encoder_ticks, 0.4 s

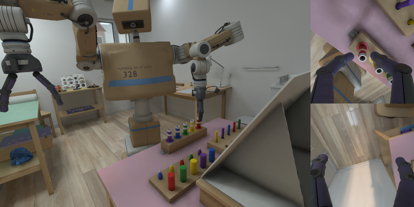R joints 127 -14 105 91 84 33 106, 398 -403 269, 0 0 -100, 0 100 0, 126, tips 0 -74 146, 0 74 147. L joints 111 32 -116 127 -69 4 -23, 312 229 102, 0 0 -100, 91 -42 0, 31, tips 0 24 146, 0 -24 147. Torso joints 454. Base. Camera 940 -156 364, -94 25 -25, 27 96 -6
3492,1883,3245,3089,3002,2429,3251,126,0,-74,146,0,74,147,3309,2415,733,3495,1268,2090,1791,31,0,24,146,0,-24,147,454,0,0,2048

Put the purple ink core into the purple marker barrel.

3492,1884,3246,3087,3002,2429,3253,126,0,-74,146,0,74,147,3338,2425,698,3301,1268,2175,1594,20,0,19,145,0,-17,146,455,0,0,2048
